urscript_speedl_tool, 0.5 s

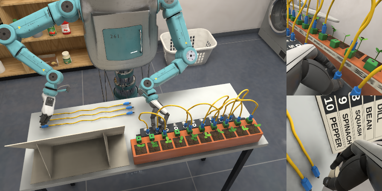R -499 933 726, -55 82 -14, 22 -3 -98, 12, tips 15 27 124, 16 66 125, 6 43 74. L 55 942 677, -24 56 -79, -95 2 30, 5, tips 15 -34 124, 16 -62 126, 7 -45 63. Base. Camera 987, -1 72 69, 100 1 0

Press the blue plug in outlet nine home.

speedl(in_tool([0.000, 0.000, 0.000, 0.00, 0.00, 0.00]), a=5) # right
rq_move(223) # right
set_thumb([0.000, 0.000, 0.000]) # right
set_index([0.000, 0.000, 0.000]) # right
set_middle([0.000, 0.000, 0.000]) # right
speedl(in_tool([0.000, 0.000, 0.000, 0.00, 0.00, 0.00]), a=5) # left
rq_move(225) # left
set_thumb([0.000, 0.009, 0.002]) # left
set_index([-0.001, -0.007, 0.000]) # left
set_middle([0.000, 0.002, 0.011]) # left
set_base([0.000, 0.000, 0.000])
